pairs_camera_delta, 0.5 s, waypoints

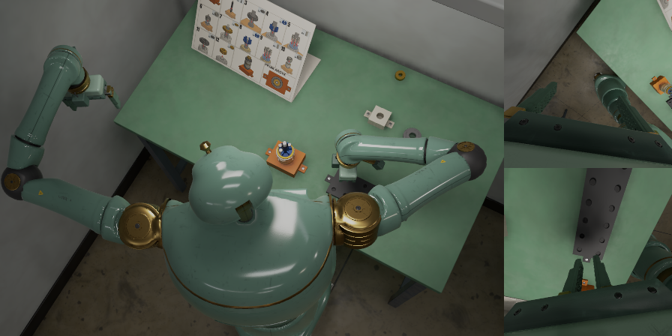R 280 13 1657, 9 33 94, -7 94 -32, 20. L -419 -169 1484, 9 33 94, 100 -3 -9, 110. Base. Camera 2548, -9 -33 -94

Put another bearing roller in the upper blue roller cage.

R: position x=+146 y=+126 z=-6 rotation rx=+1.3 ry=+5.2 rz=+14.7 | L: position x=+0 y=+0 z=+0 rotation rx=+0.0 ry=-0.1 rz=+0.0 | base forward=+0 left=+0 turn_left=+0.0
